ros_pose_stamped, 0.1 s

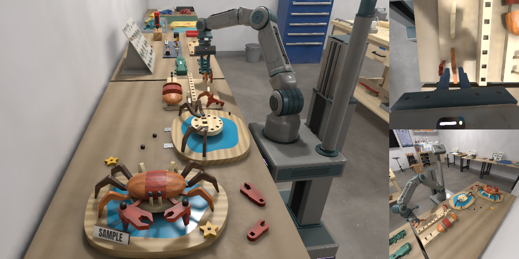R 326 -465 84, 0 24 -97, 100 2 0, 20. Base. Camera 594 1050 593, -12 -86 -50, -99 14 0
pose: {position: {x: 0.3256, y: -0.4651, z: 0.0838}, orientation: {x: -0.696, y: -0.708, z: -0.086, w: 0.085}}
gripper: {position: 0.0200}
base: {forward: 0.0000, left: 0.0000, turn_left: 0.000}

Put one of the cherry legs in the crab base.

pose: {position: {x: 0.3256, y: -0.4616, z: 0.0736}, orientation: {x: -0.696, y: -0.708, z: -0.086, w: 0.085}}
